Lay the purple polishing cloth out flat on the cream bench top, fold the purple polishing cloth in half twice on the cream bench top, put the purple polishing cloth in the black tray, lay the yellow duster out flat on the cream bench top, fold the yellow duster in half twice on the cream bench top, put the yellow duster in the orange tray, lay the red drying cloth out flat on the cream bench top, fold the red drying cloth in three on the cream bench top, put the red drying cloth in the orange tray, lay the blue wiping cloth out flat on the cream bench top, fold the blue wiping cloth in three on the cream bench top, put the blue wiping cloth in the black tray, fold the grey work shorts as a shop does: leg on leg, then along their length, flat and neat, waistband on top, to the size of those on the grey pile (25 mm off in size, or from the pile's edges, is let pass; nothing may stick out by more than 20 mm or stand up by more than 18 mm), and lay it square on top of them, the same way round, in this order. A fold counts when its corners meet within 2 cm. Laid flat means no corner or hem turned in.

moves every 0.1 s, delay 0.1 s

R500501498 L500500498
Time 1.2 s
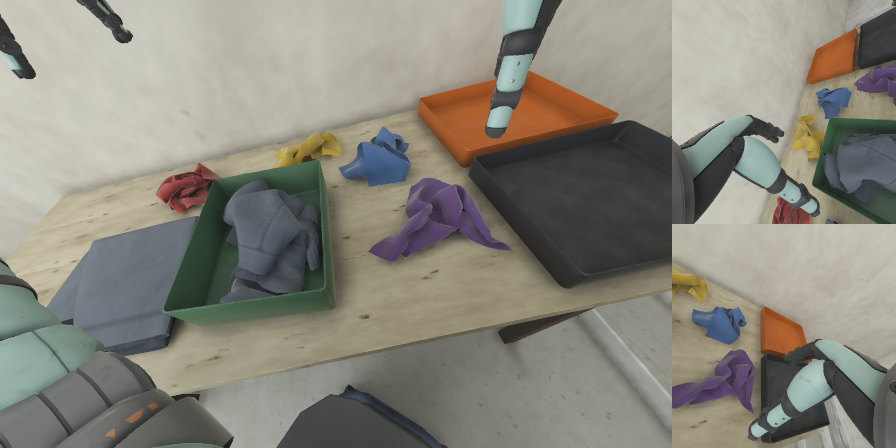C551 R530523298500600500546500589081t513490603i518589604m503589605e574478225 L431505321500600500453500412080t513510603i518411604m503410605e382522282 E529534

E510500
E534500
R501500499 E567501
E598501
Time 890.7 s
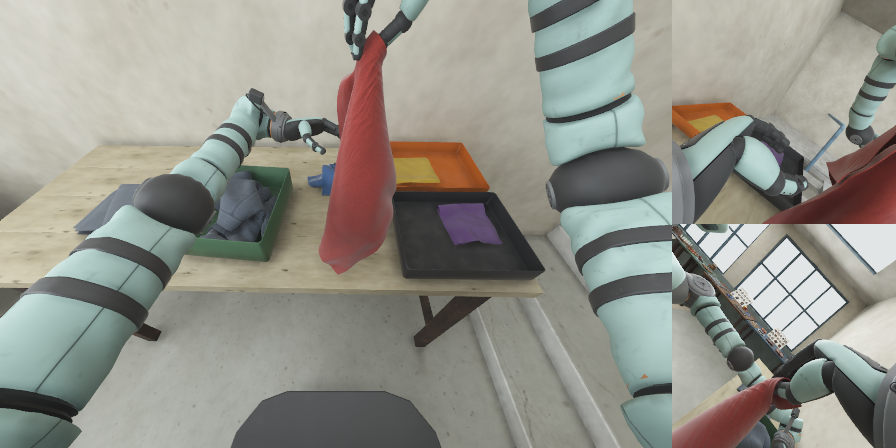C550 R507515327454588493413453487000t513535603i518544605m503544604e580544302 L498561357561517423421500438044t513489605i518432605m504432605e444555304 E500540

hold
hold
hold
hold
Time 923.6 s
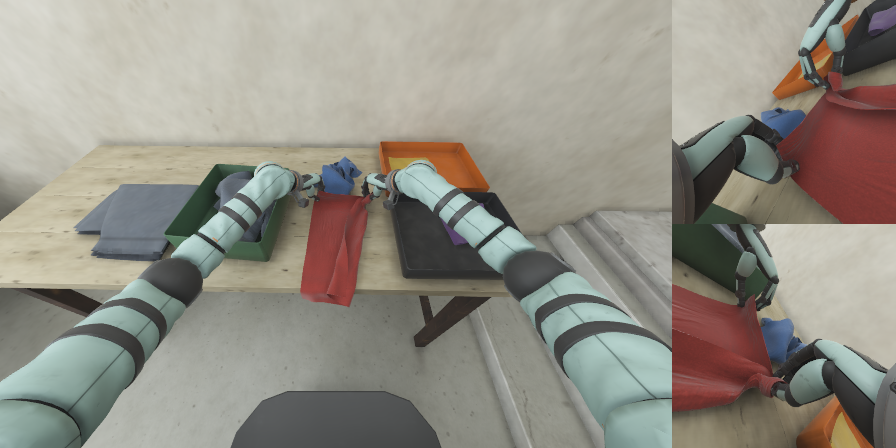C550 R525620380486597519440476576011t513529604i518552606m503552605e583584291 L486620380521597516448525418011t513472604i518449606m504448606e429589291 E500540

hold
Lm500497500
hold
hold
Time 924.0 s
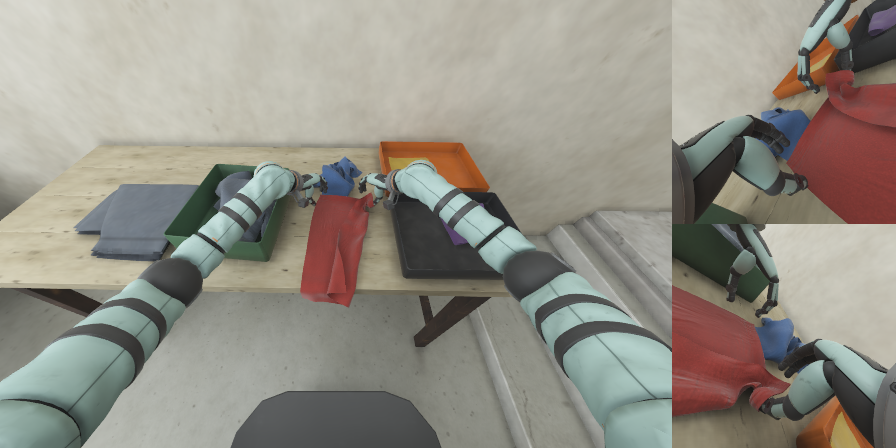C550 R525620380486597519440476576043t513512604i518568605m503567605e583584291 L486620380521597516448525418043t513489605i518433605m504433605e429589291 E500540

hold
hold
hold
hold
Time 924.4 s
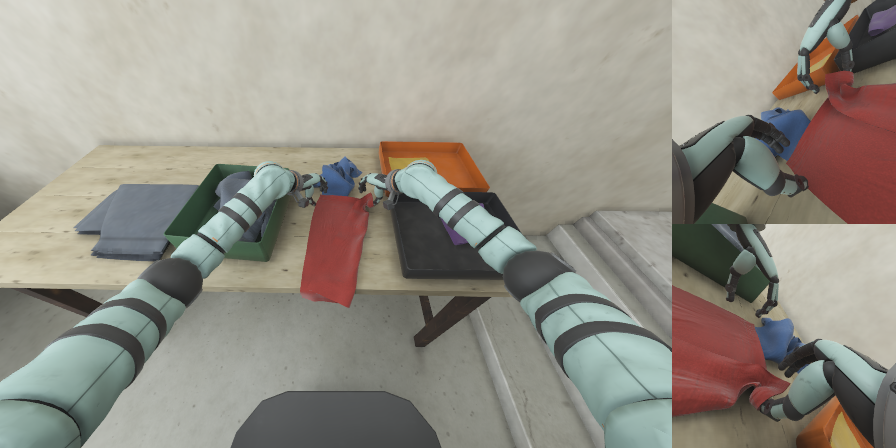C550 R525620380486597519440476576044t513511604i518568605m503567605e583584291 L486620380521596516448525418044t513489605i518433605m504433605e429589291 E500540

L500500499
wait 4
R499500499 L501500499
hold
hold
R500500499
hold
R500499499 L500499499
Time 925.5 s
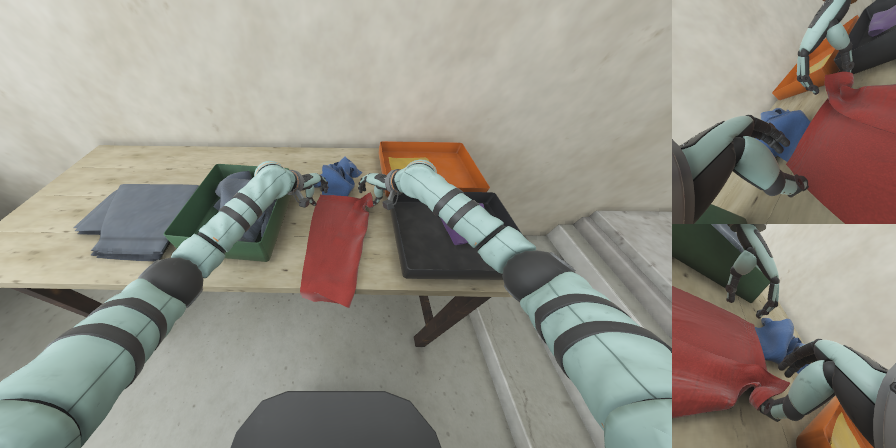C550 R525620380486597519440476576044t513511604i518568605m503567605e582584291 L486620380521596516448525418044t513489605i518433605m504433605e429589291 E500540

R501495498 L499495499
R501490498499500500500 L498489498499500500500
R502484497 L498483497498500501500
R504479496499500499500 L497478497
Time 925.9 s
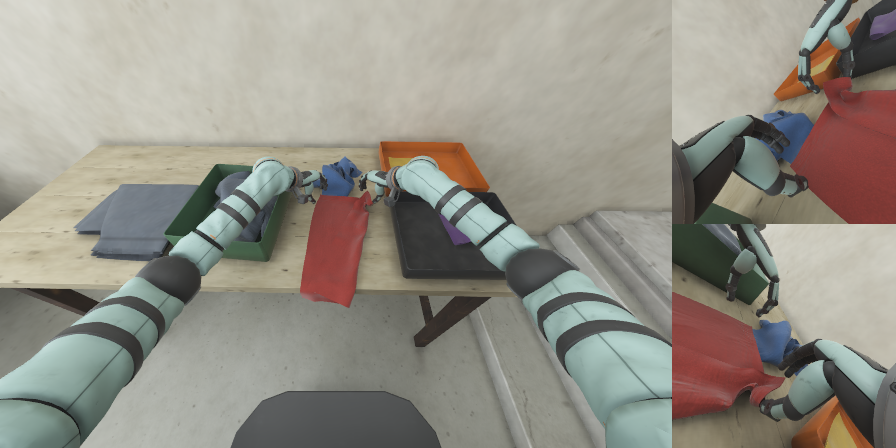C550 R525616380486597518440477577044t513511604i518568605m503567605e583583292 L486616380520597515448524418044t513489605i518433605m504433605e429589291 E500540

R505478495498500499500 L497477496499500501500
R505478495498501499500 L496478495499499501500
R505479492500502500500 L493480492500498501500
R506481488501504501500 L491481489502497502500
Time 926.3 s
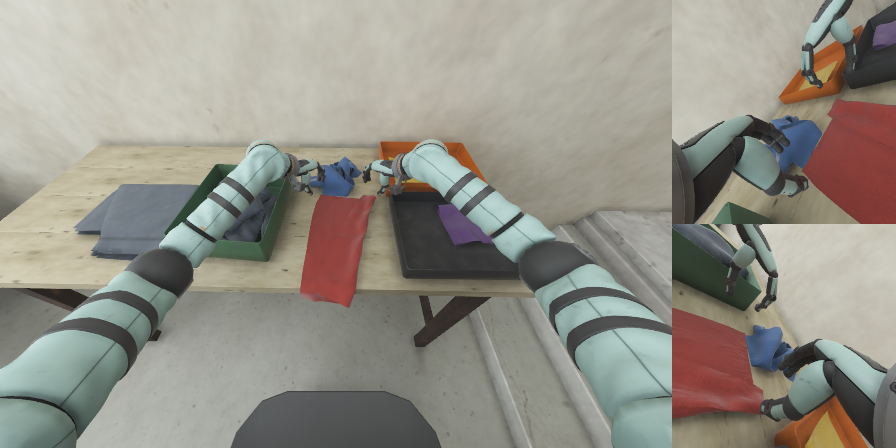C550 R528605377487598517441479578044t513511604i518568605m503567605e588578292 L484605378518597514449522417044t513489605i518433605m504433605e425585292 E500540

R506483486501505501500 L492482487503497502500
R506483486501505501500 L492482488503497502500
R506483487501505501500 L491482488503496502500
R506484489502504501500 L491483487503496502500
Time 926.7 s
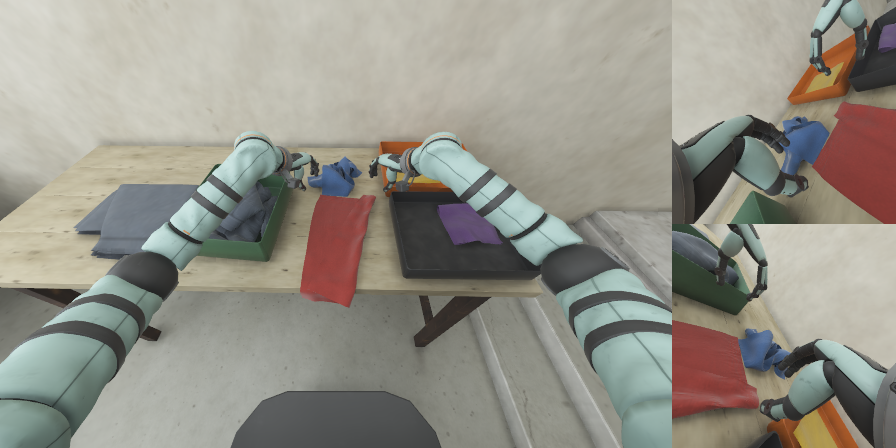C550 R530598373487597520447476581044t513511604i518568605m503567605e593577290 L480598374515597519452524416044t513489605i518433605m504433605e420585291 E500540

R504487491501503501500 L493487489502498501500
R503490493500503501500 L495491492501499501500
R502495496 L497496496501499500500
hold
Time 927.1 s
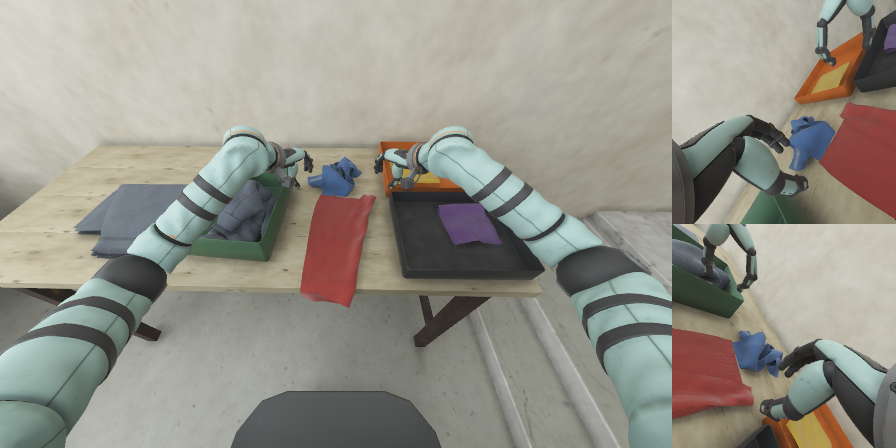C550 R532593369487597522452475584044t513511604i518568605m503567605e598575288 L477592370512597523455526415044t513489605i518433605m504433605e416585290 E500540

hold
R499500499 L500500499
R499499499 L500499498
R500499499501500500500e500505503 Le501504504
Re502508505 L500499499e501508507
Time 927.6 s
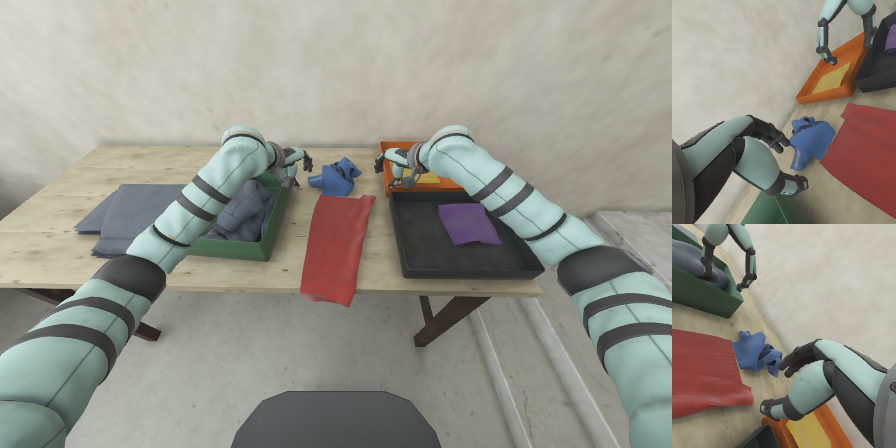C550 R532592369487597522452475584044t513511604i518568605m503567605e598575288 L477592370513596523455526415044t513489605i518433605m504433605e415585289 E500540

R500500499e503509508 Le500510510
Re503509509 Le498509511
Re503510510 Le498511512
Re503510511 Le499512514
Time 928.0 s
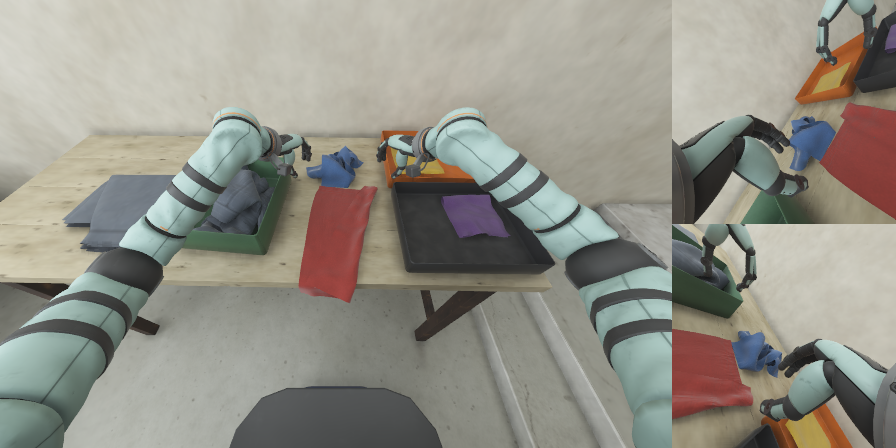C552 R532585365487597522452474584044t513511604i518568605m503567605e599572287 L477585366513596523455526415044t513489605i518433605m504433605e415582289 E500540

Re503511512 Le499512515
Re503510512 Le499511514
R500500499e502510511 L499500499e499510514
Re501509510 L500500498e500509512
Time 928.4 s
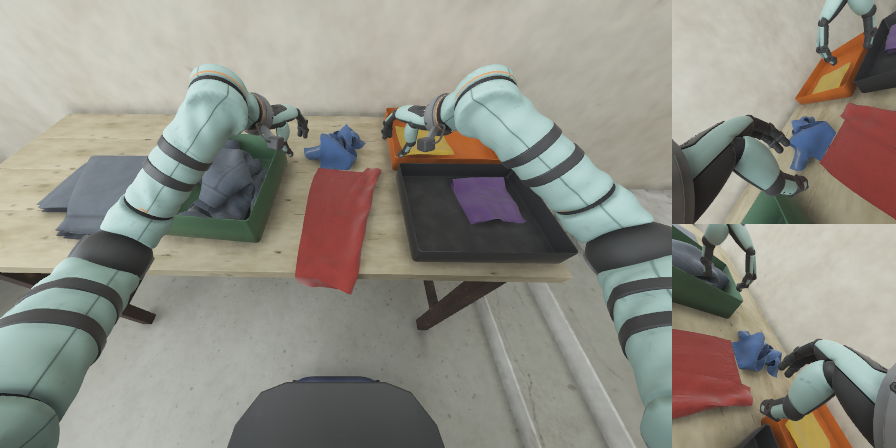C555 R532573359487597522452474584044t513511604i518568605m503567605e601565285 L477573360512596523455526415044t513489605i518433605m504433605e414576288 E500540

Re500507509 L500500499e500507511
R500501499e500505507 L500500499e500505509
L500502499
hold
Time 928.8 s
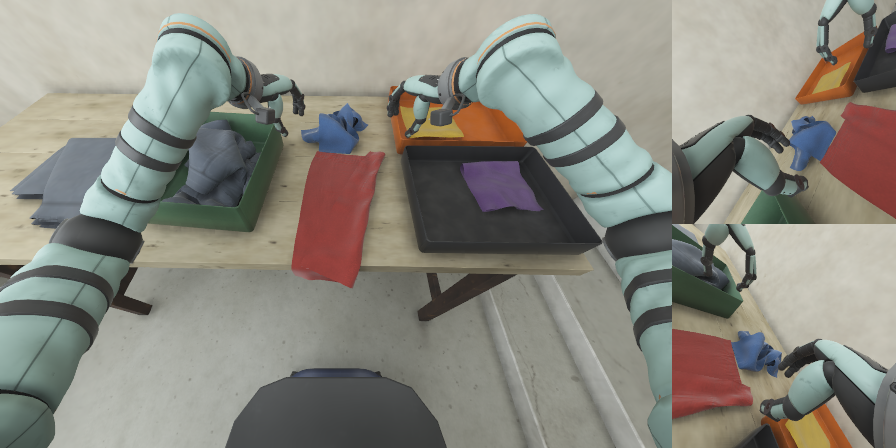C557 R532565354487597522452474584044t513511604i518568605m503567605e602560283 L477564355513596523455526415044t513489605i518433605m504433605e413571288 E500540

hold
hold
hold
hold
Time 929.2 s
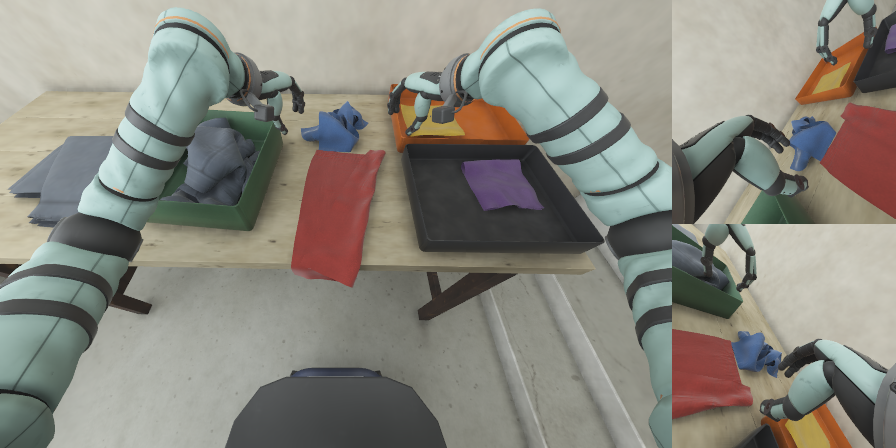C557 R532564354487597522452474584044t513511604i518568605m503567605e602560283 L477564355513596523455527415044t513489605i518433605m504433605e413571288 E500540

R495504503501501500500t500503500i500498500m500498500
R490506506502502501500t500509500i500492500m500492500
R484509510504504501500t500513500i500488500m500488500
R479511514505505502500t500511500i500488500m500488500
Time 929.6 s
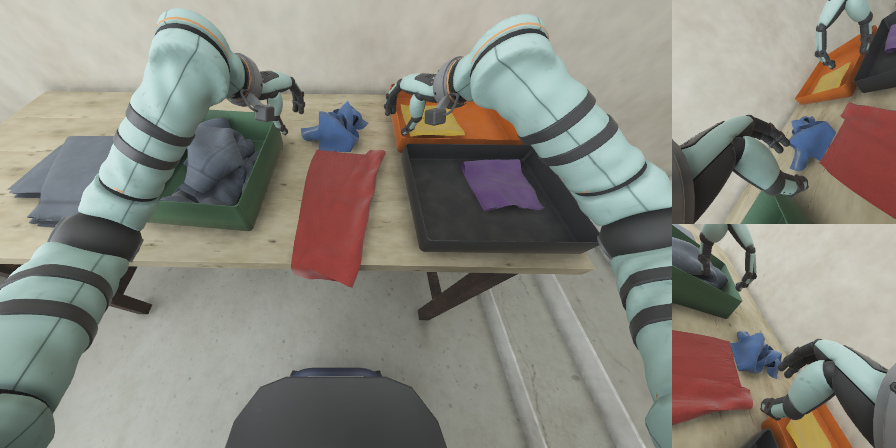C557 R530566356487596524453473584038t513514604i518565605m503565605e600561284 L477564355513596523455526415044t513489605i518433605m504433605e413571288 E500540

R478512515505505502500t500510500i500488500m500488500
R478512515506506502500t500509500i500495500m500494500
R478512516506506502500t500502500i500494500m500495500
R478512516506505503500t500503500
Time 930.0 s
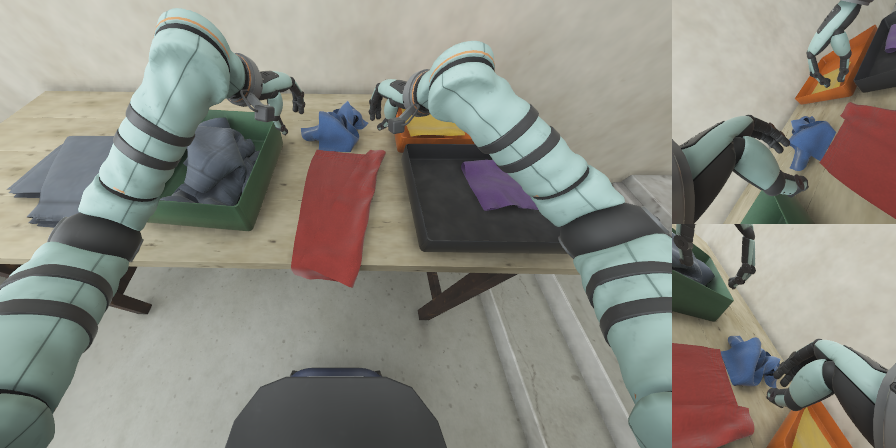C557 R521570363486594532461466585011t513527604i518551605m503550606e591566288 L477564355513596523455526415044t513489605i518433605m504433605e413571288 E500540

R478513515506505502500t500503499i500496499m500497499
R478513515506505502500t500501500i500499500m500499500
R480514515506505502500t500501500
R483516513506505502500
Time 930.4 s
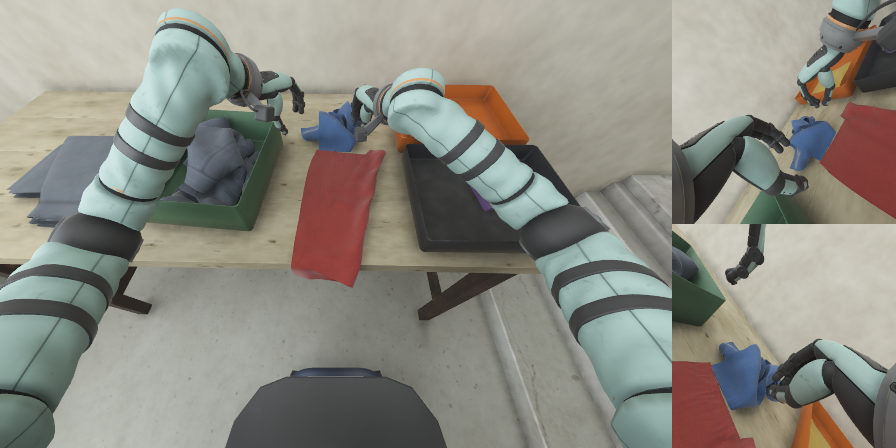C557 R511576370486591540468458585004t513530604i518547605m503547605e581571291 L477564355513596523455526415044t513489605i518433605m504433605e413571288 E500540

R487517510506505502500
R490519508505504501500
R491520507505504501500
R492520507505504501500
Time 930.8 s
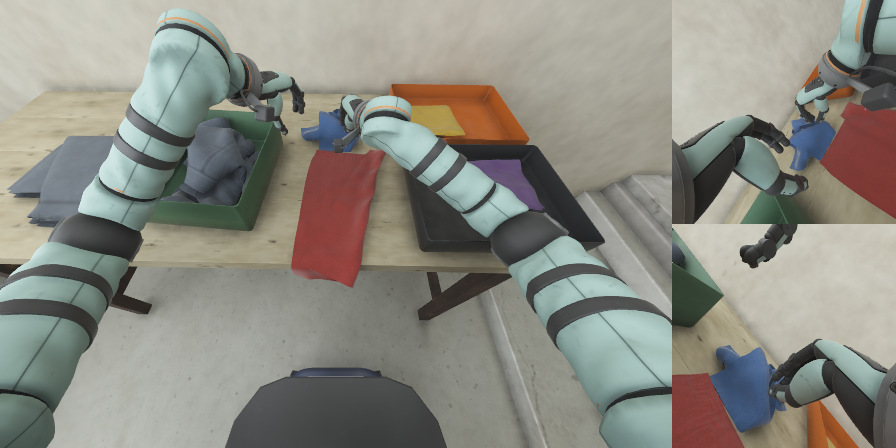C557 R505583376487587548475451583005t513531604i518548606m503548606e573576291 L477564355513596523455526415044t513489605i518433605m504433605e414571288 E500540

R492520507504503501500
R493519506504503501500
R495516506504503501500
R497514506
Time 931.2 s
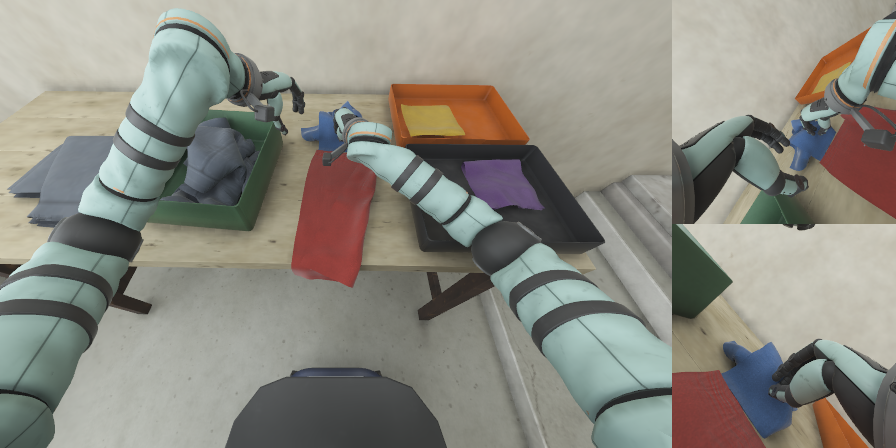C557 R502591380488584553481445581004t513531604i518548606m503548606e567581289 L477564355513596523455526415044t513489605i518433605m504433605e414571288 E500540

R499515505 L500501499
R500515506
R500512508
R500509511501500500500
